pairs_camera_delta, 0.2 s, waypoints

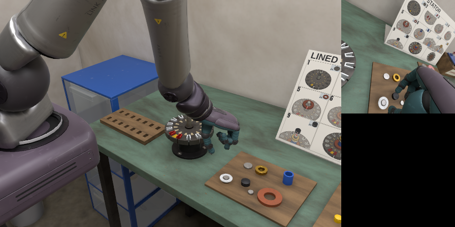R 125 86 808, 6 87 48, 94 -22 27, 15, tips 15 26 124, 15 69 125, 6 43 74, -10 40 66, -21 39 59. Base. Camera 592, -6 -87 -48

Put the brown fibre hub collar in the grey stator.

position x=+55 y=+27 z=-33 rotation rx=-0.2 ry=-3.5 rz=-1.9 thumb thumb_x=+0 thumb_y=-1 thumb_z=+0 index index_x=+0 index_y=-1 index_z=+0 middle middle_x=+0 middle_y=+0 middle_z=+0 ring ring_x=+0 ring_y=+0 ring_z=+0 little little_x=+1 little_y=+0 little_z=+0 | base forward=+0 left=+0 turn_left=+0.0
